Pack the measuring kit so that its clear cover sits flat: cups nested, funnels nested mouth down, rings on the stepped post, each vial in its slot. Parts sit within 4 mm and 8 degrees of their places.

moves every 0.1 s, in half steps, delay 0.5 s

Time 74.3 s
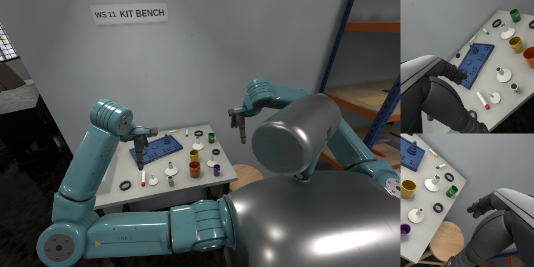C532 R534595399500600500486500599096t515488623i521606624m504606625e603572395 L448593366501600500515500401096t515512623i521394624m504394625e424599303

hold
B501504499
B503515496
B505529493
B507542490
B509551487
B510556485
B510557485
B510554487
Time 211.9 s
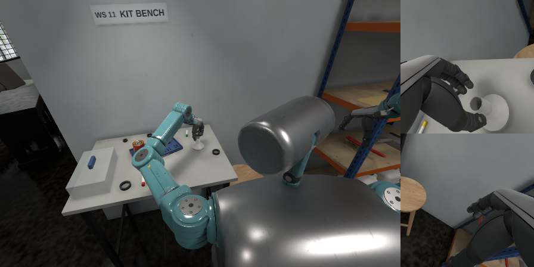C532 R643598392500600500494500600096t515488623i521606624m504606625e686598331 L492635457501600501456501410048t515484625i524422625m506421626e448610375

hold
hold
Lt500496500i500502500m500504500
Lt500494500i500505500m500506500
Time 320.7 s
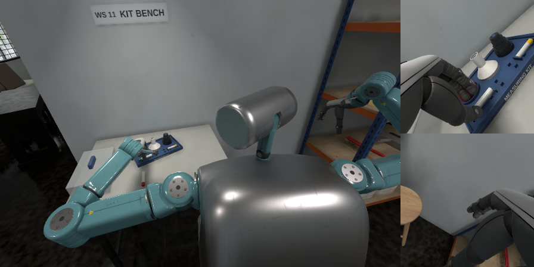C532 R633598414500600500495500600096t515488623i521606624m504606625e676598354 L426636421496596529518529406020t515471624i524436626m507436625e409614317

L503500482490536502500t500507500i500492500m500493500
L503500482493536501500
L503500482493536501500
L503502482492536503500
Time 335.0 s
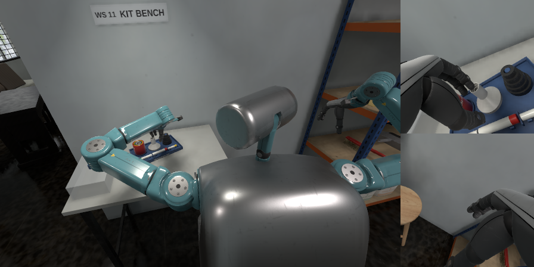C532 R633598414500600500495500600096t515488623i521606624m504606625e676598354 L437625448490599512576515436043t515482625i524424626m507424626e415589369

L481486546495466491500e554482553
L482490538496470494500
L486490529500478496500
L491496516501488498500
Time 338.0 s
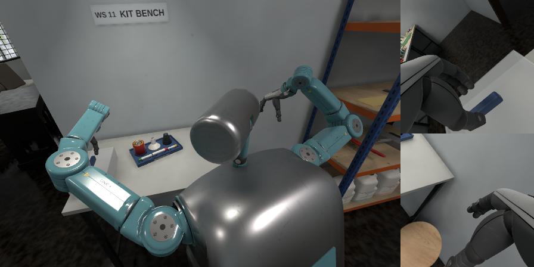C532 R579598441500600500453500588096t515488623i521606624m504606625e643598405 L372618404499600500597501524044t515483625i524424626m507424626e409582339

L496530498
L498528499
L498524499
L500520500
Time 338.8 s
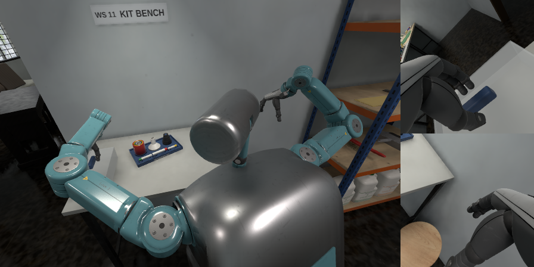C532 R579598441500600500453500588096t515488623i521606624m504606625e643598405 L371628404499600500597501524044t515483625i524424626m507424626e407587338

hold
hold
L501500503
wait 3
Lt500495500i500504500m500504500
Lt500493500i500506500m500506500
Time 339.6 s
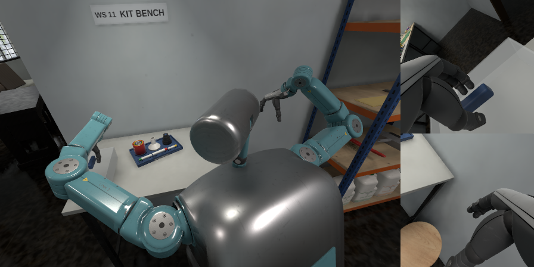C532 R579598441500600500453500588096t515488623i521606624m504606625e643598405 L371630404499600500597501525044t515483625i524424626m507424626e407588338

Lt500493500i500506500m500506500
Lt500494500i500507500m500506500
Lt500494500i500507500m500506500
Lt500494500i500507500m500506500
Lt500494500i500507500m500506500
Lt500495500i500507500m500506500
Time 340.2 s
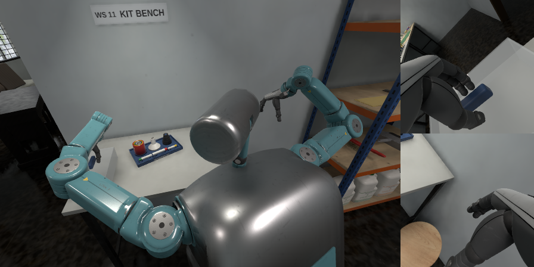C532 R579598441500600500453500588096t515488623i521606624m504606625e643598405 L371630404499600500597501524034t515478625i524428626m507428626e407588338

Lt500494499i499507499m500506499
Lt500499499i499502499m500506499
Lt500494499i499505499m499503499
Lt501484495i498509497m499506497
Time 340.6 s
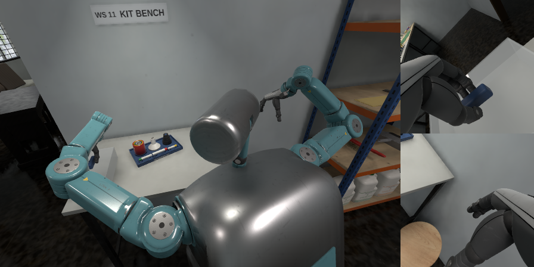C532 R579598441500600500453500588096t515488623i521606624m504606625e643598405 L371630404499600500597501524020t515471625i524437626m507435626e407588338

Lt503474491i498513496m499510495
Lt503472488i497514494m499512494
Lt503472489i497515494
L500498500
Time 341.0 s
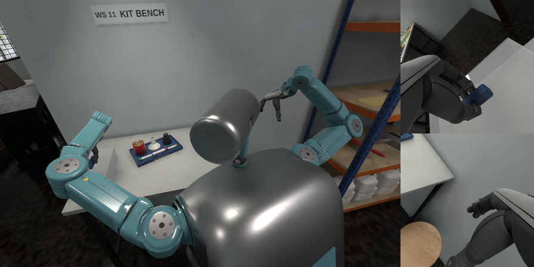C532 R579598441500600500453500588096t515488623i521606624m504606625e643598405 L371630404499600500597501524012t515469625i524441626m507441626e407588338

L500494500
L500490500
L502484501
L504478502
L502474501
L503472499
L503474499
L503478499
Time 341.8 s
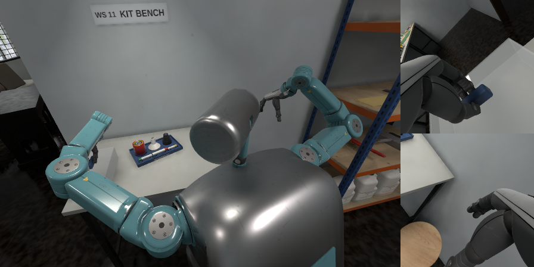C532 R579598441500600500453500588096t515488623i521606624m504606625e643598405 L371629404499600500597501524010t514467625i524442626m506441625e407587338

L500488500
L500494500
hold
hold
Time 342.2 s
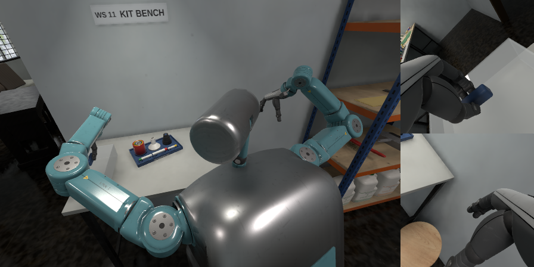C532 R579598441500600500453500588096t515488623i521606624m504606625e643598405 L371624404499600500597501524010t514467625i524442626m506441625e408585338

L502492501
L503484503500502500500
L505476504
L505470504500502500500e509480504
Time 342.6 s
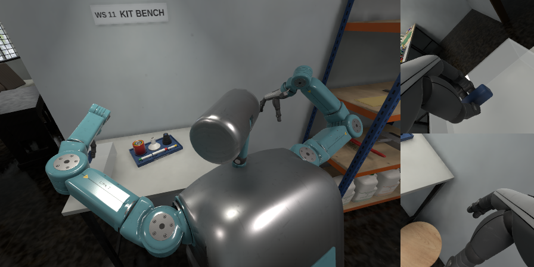C532 R579598441500600500453500588096t515488623i521606624m504606625e643598405 L371622404499600500597501524010t514467625i524442626m506441625e408584338

L507464505500504500500
L508460506500504500500
L512458507500506500500
L519456512500508500500
L526458520500514500500
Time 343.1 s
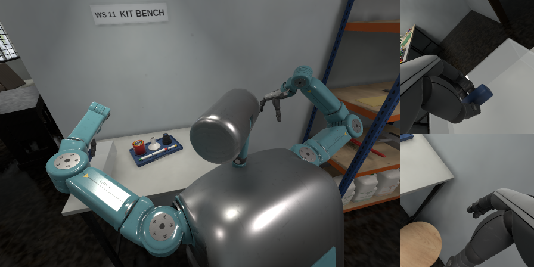C532 R579598441500600500453500588096t515488623i521606624m504606625e643598405 L372618405500600500597500523010t514467625i524442626m506441625e409582339

L534466527500520500500
L540480534500524500500
L547490537500526500500
L550496540500528500500e511492509
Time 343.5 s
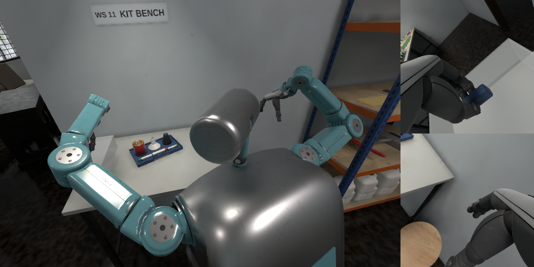C532 R579598441500600500453500588096t515488623i521606624m504606625e643598405 L374610406500600500598500520010t514467625i524442626m506441625e411578341

L550498540500530500500
L549496540500530500500
L550498540500530500500
L550500540502528501500
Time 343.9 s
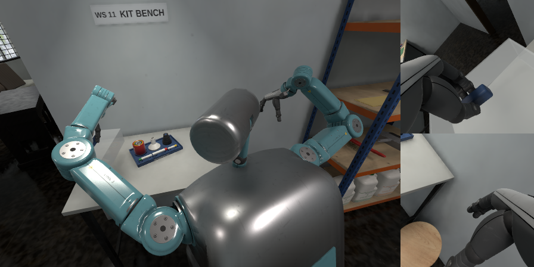C532 R579598441500600500453500588096t515488623i521606624m504606625e643598405 L382604412500600500600500505010t514467625i524442626m506441625e414576343

L551498539503528499500
L551496539501530498500
L549498538500530500500e515494517
L549500538500528500500
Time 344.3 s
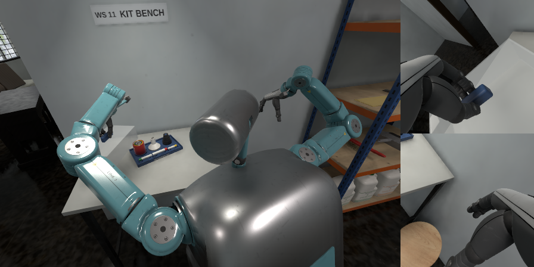C532 R579598441500600500453500588096t515488623i521606624m504606625e643598405 L392604421499600500598501483010t514467625i524442626m506441625e416575346

L549498538500528500500
L549500538500530500500
L549498540500530500500
L549496538501528498500
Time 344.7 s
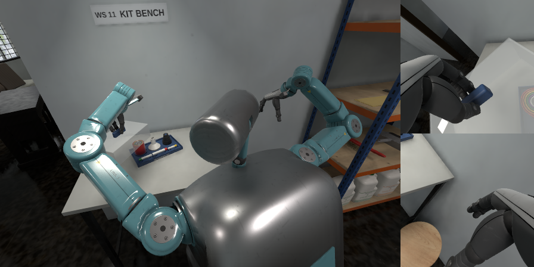C532 R579598441500600500453500588096t515488623i521606624m504606625e643598405 L403604430500600500592501462010t514467625i524442626m506441625e418575350

L551496539503528499500
L547498537502528501500
L542498535500526500500e522498520
L537498531500522500500
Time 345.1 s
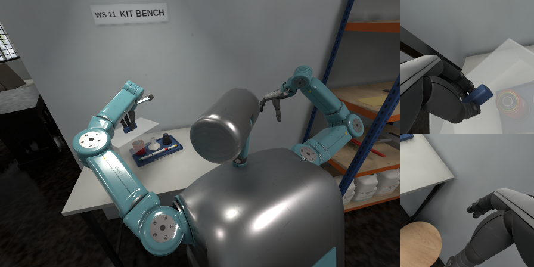C532 R579599441500600500453500588096t515488623i521606624m504606625e643598405 L414605438499600500582501443010t514467625i524442626m506441625e422576354

L532500528502518501500
L524504521503514499500
L518510514501510498500
L510512506500506500500
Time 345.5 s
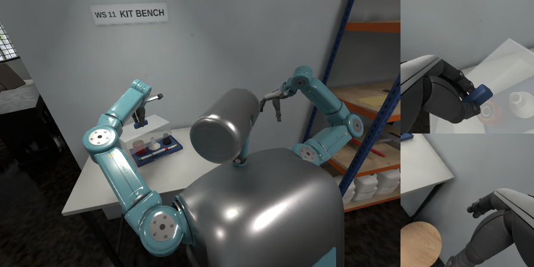C532 R579598441500600500453500588096t515488623i521606624m504606625e643598405 L424604446500600501568501427010t514467625i524442626m506441625e427576359

L506512502
hold
hold
hold
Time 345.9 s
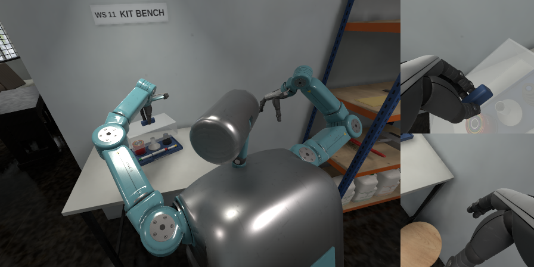C532 R579598441500600500453500588096t515488623i521606624m504606625e643598405 L430605451500600501559501419010t514467625i524442626m506441625e429578362

L501504498
L499510497
L500514496
L502516494
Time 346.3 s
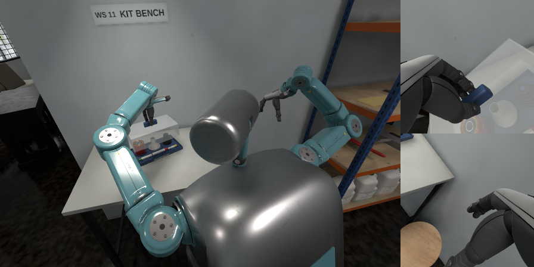C532 R579598441500600500453500588096t515488623i521606624m504606625e643598405 L431608452500600501557501418010t514467625i524442626m506441625e429578362

L502522496
L501524498
L500526500
L502526501
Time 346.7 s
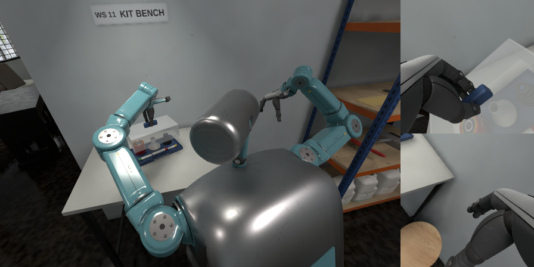C532 R579598441500600500453500588096t515488623i521606624m504606625e643598405 L431609452500600501557501418010t514467625i524442626m506441625e428579362

L500526500e493506495
L501524498
L501520498
L500520500
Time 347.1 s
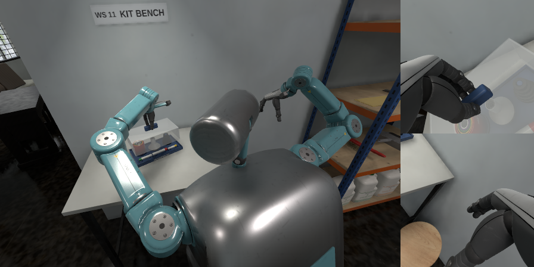C532 R579598441500600500453500588096t515488623i521606624m504606625e643598405 L431614451500600501557501418010t514467625i524442626m506441625e426582361

L500514500
L500508500
hold
hold
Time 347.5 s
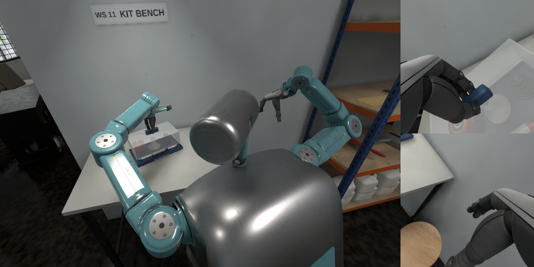C532 R579598441500600500453500588096t515488623i521606624m504606625e643599405 L432620451500600501557501418010t514467625i524442626m506441625e424584361

hold
L502502501502500501500
L502506501
L500508500
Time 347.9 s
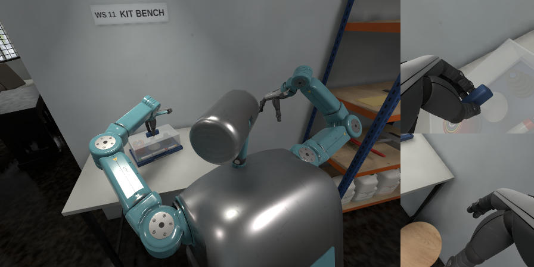C532 R579598441500600500453500588096t515488623i521606624m504606625e643599405 L432623451500600501557501418010t514467625i524442626m506441625e424585361

L500506500500498500500
L500504500
L502504501
L500506500
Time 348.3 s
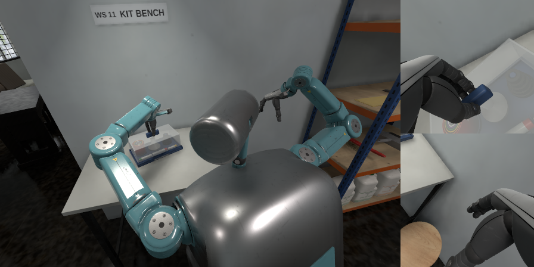C532 R579598441500600500453500588096t515488623i521606624m504606625e643599405 L432624451500600502557502418010t514467625i524442626m506441625e424585361

L500506500
L500504500
L500504500
hold
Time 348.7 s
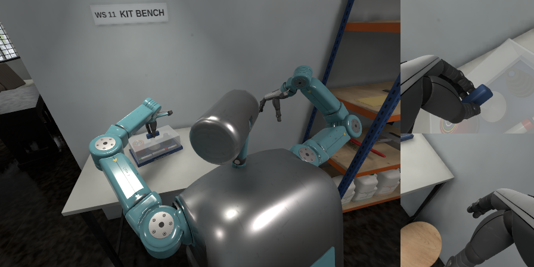C532 R579598441500600500453500588096t515488623i521606624m504606625e643599405 L432625451500600502558502419010t514467625i524442626m506441625e423586361

hold
hold
L501500498
L501502498
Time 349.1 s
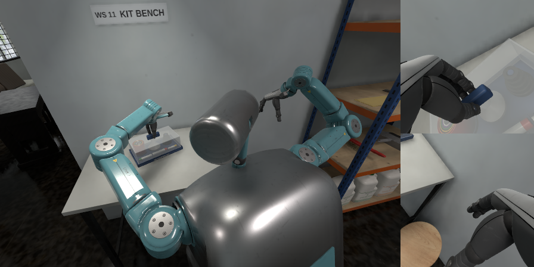C532 R579598441500600500453500588096t515488623i521606624m504606625e643599405 L432627452500600502558502419010t514467625i524442626m506441625e423587361

hold
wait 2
L500504500t501486496i499508498m500506498
Lt500501500i500501500m500501500
Li500499500m500499500
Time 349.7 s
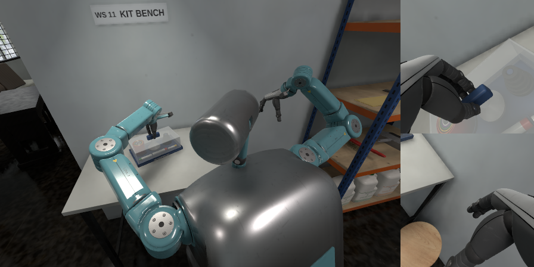C532 R579598441500600500453500588096t515488623i521606624m504606625e643599405 L432627451499600502558502419011t514468625i524441626m506441626e423587361

L500504500t500501500i499498500m500498500
Lt500501500i500498500m500498500
Lt500502500i500497500m500497500
Lt501508499i500492499m500492499
Lt501512499i500487499m500487499
Lt501515500i500484500m500484500
Lt500510500m500489500
Li500494500
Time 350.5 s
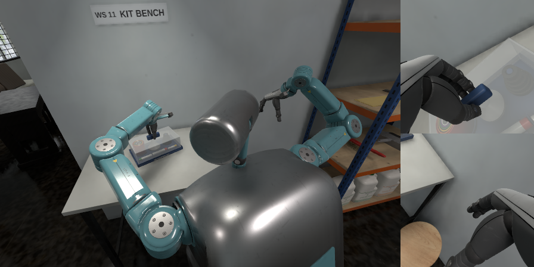C532 R579598441500600500453500588096t515488623i521606624m504606625e643599405 L432628451500600502558502419016t514470625i524439626m506438626e423587361

Lm500499500
hold
hold
hold
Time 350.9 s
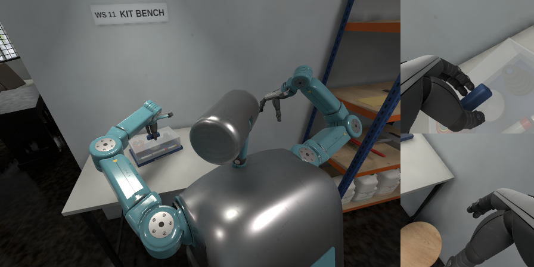C532 R579598441500600500453500588096t515488623i521606624m504606625e643599405 L432628451500600502558502419047t515484624i524422626m506422625e423587361

hold
L500490500
L500478500
L500466500
L502456501
L502450496500502500500
L500450489t500503500i500498500m500497500e504472491
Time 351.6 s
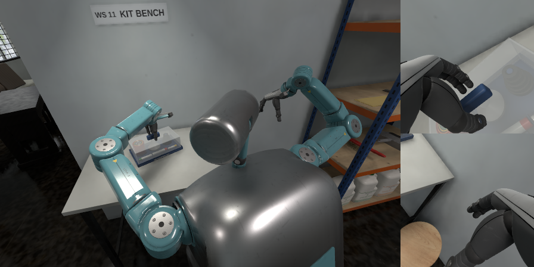C532 R579598441500600500453500588096t515488623i521606624m504606625e643599405 L432627451500600502558502419050t515486624i524421626m506421625e423587361

L502456470500504500500t500508500i500492500m500492500
L504464448500508500500t500513500i500487500m500487500
L508476430498512499500t500516500i500484500m500484500
L508482419498514499500t501518499i500484499m500483500
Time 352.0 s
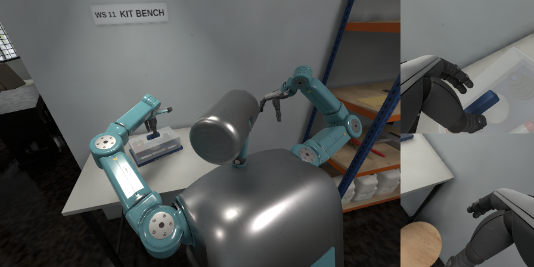C532 R579598441500600500453500588096t515488623i521606624m504606625e643599405 L432619451500600502558502418050t515486624i524421626m506421625e425583361

L513484412498514499500t501514499i500488499m500486500e455490431
L513486410498514499500i500492499
L513484410498516499500t500503499
L513482412496516498500
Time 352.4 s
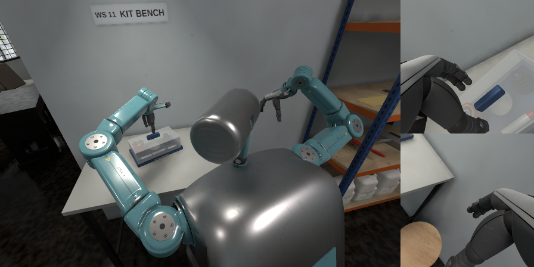C532 R579598441500600500453500588096t515488623i521606624m504606625e643598405 L433611441500600502553502415075t515498624i524407626m506408625e419579353

L510482418496514498500
L508484428498512499500
L506486440498510499500e487498453
L504490454496508498500
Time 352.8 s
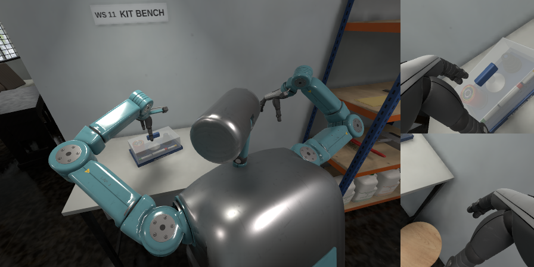C532 R579598441500600500453500588096t515488623i521606624m504606625e643598404 L435607422500600502544502410096t516512623i524395625m506394625e410578338

L504494469496506498500
L504494480
hold
hold
